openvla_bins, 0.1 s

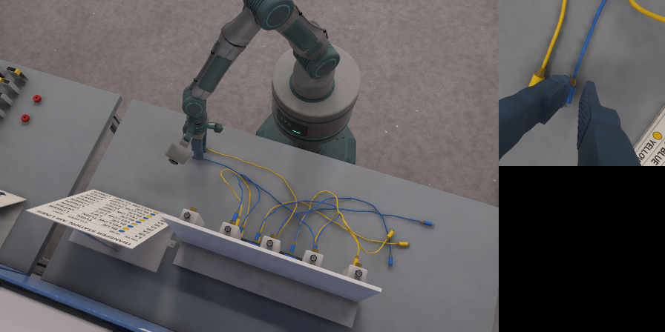R -176 -37 1532, -3 66 75, -22 73 -65, 15. Base. Camera 1437, -5 -37 -93

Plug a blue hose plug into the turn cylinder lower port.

128 129 133 128 128 128 38 128 128 128
